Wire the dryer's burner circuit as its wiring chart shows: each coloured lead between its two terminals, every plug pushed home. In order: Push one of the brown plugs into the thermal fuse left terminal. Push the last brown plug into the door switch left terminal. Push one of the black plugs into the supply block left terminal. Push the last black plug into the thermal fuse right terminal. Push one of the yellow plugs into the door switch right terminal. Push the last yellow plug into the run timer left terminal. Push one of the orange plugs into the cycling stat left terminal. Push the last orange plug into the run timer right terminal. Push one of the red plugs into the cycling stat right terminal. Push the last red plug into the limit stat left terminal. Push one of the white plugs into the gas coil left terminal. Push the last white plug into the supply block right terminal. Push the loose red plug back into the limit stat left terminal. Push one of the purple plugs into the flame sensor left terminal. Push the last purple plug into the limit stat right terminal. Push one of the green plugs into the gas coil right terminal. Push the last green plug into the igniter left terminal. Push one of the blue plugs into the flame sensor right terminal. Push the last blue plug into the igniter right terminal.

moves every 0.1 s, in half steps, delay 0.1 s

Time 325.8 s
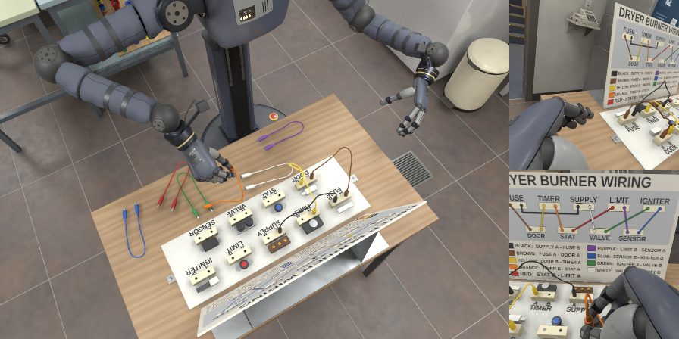C563 R474731366557581514527497404001t515534624i516557626m507544568r490541561l479540555e367684416 L593749420424559473473509596096t515512623i521394624m504394625r487393622l472396602e582744520

R512496501501492497500e508598512
R504492498498492496500e512602521
R493496499498492496500e516604528
R482498500500492496500e517598536
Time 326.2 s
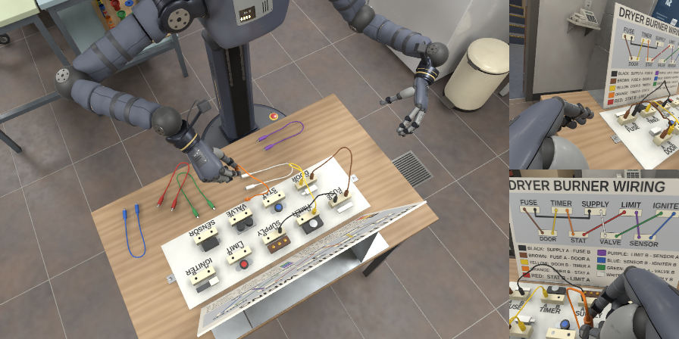C563 R475730366558580517533497406001t516534625i516557626m507544568r490541561l479540555e369705420 L593749420424559473473509596096t515512623i521394624m504394625r487393622l472396602e582744519

R470502501501494497500e518588542
R461504503501494497500e515574546
R458508505e513560547
R456508505499496498500t500506498i501493498m500500499r500501499l500500499e510548544
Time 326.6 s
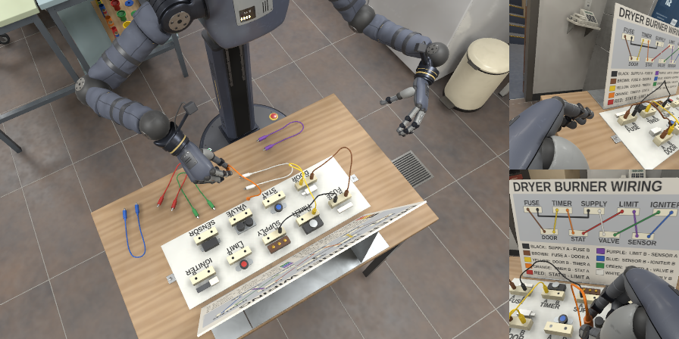C563 R467731367559578520536497407001t516534625i516557626m507544568r490541561l479540555e373722430 L593749420424559473473509596096t515512623i521394624m504394625r487393622l472396602e582744519

R459508506t500507498m500500498r500501498e506536539
R465508506501498497500t500506498l500500498
R474506506t500504499i501495498l501500499e503518525
R482506504m500500501r500500501l501500500
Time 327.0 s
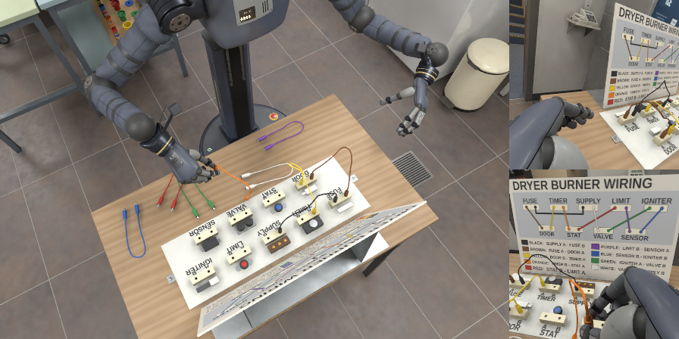C563 R460733368560577521537496407001t516534624i516556626m507544567r490542559l478540553e374728437 L593749420424559473473509596096t515512623i521394624m504394625r487393622l472396602e582744519

R490502503
Rl500500501
hold
hold
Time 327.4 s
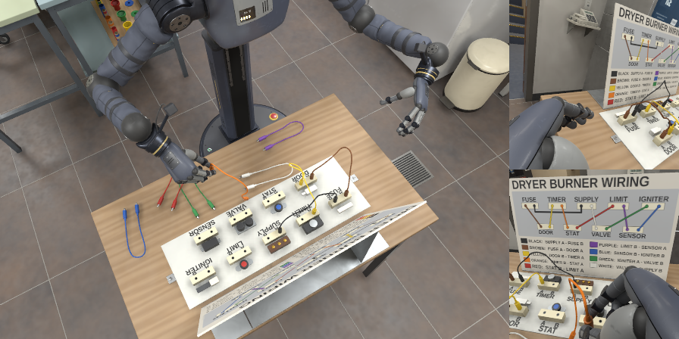C563 R458733368560577521538496407001t515534624i517556626m507544568r490542560l479540554e374728438 L593749420424559473473509596096t515512623i521394624m504394625r487393622l472396602e582744519

R512502501
R524506504500502500500
R540512505500504500500
R552516506500506500500
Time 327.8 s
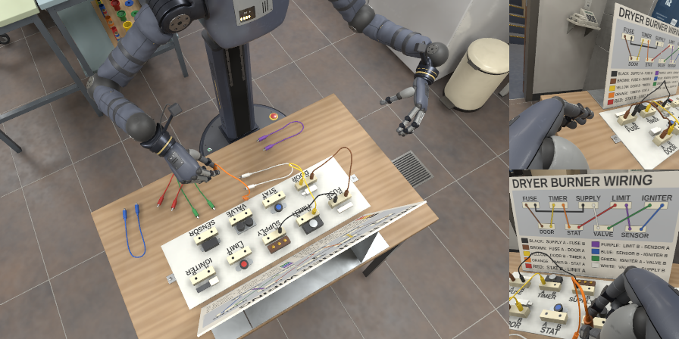C563 R463734369560577520536496407001t515534624i517556626m507544568r490542560l479540554e375729437 L593749420424559473473509596096t515512623i521394624m504394625r487393622l472396602e582744519

R554516507500508500500
R554516505499508498500
R553518504499508498500
R552522502500508500500
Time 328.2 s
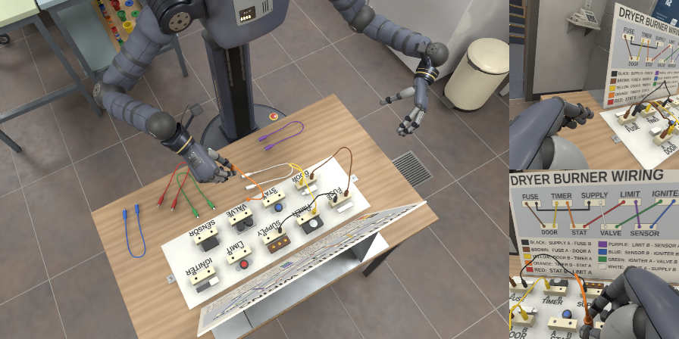C563 R475738370561577517531496405001t515534624i517556626m507544568r490542560l479540554e380733433 L593749420424559473473509596096t515512623i521394624m504394625r487393622l472396602e582744519

R548528499500508500500
R544534499500508500500
R544536499499510498500
R544536499499510498500
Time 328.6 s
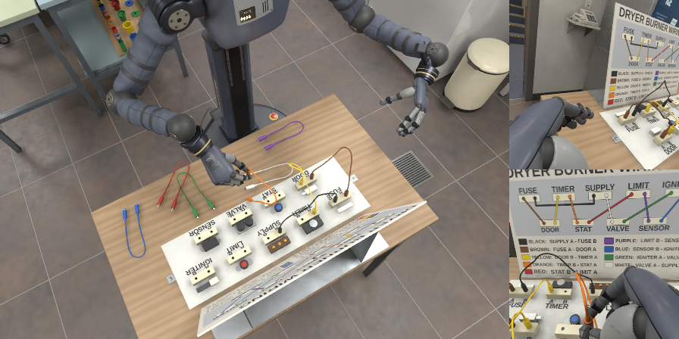C563 R485745369563577513525496403001t515534624i517556626m507544568r490542560l479540554e389740432 L593749420424559473473509596096t515512623i521394624m504394625r487393622l472396602e582744519

R545536501500508500500
R545538501500508500500
R546540498500510500500
R543540497500508500500
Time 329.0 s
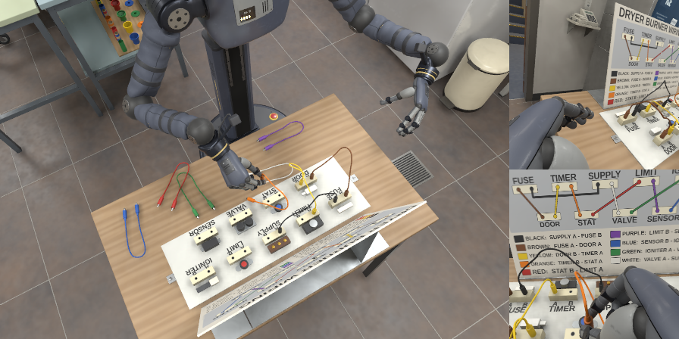C563 R496754369564577509518496402001t515534624i517556626m507544568r490542560l479540554e399747434 L593749420424559473473509596096t515512623i521394624m504394625r487393622l472396602e582744519

R538540495500506500500
R532544493500504500500
R525544492500504500500
R520538495
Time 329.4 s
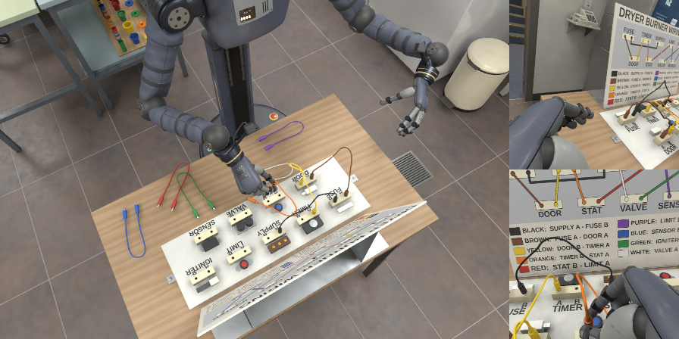C563 R502763367564577507515496401001t515534624i517556626m507544568r490542560l479540554e407751436 L593749420424559473473509596096t515512623i521394624m504394625r487393622l472396602e582744519

R514528498499502498500
R510518497
R505512497
R504508498
